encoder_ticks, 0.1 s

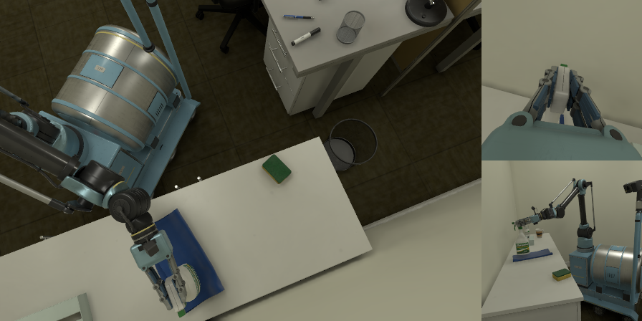R joints -84 7 123 -68 36 71, 473 721 286, 62 75 -22, 77 -63 1, 24. Camera 276 811 1099, -22 -9 -97, -40 92 0
1093,2129,3443,1269,2452,2855,24

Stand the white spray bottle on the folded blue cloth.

1098,2139,3474,1274,2452,2853,0
